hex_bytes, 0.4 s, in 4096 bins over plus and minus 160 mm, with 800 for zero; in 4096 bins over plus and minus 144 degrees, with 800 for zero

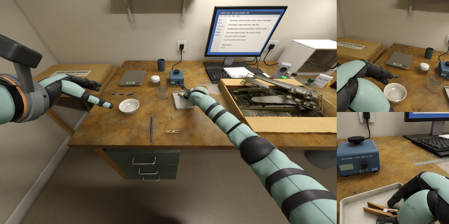R 93 435 562, -56 71 43, 61 0 79, 12, tips 13 23 105, 12 57 106, 5 37 57. L -163 168 221, 59 67 45, 62 -1 -79, 81, tips 13 10 103, 18 -89 104, 3 -89 105. Camera 451, 0 72 69, 100 0 0

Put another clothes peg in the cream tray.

8B071D63B8147FF7ECD9A7FF8128008117D88008017FF812800800800800800800000800800800800800800800800800
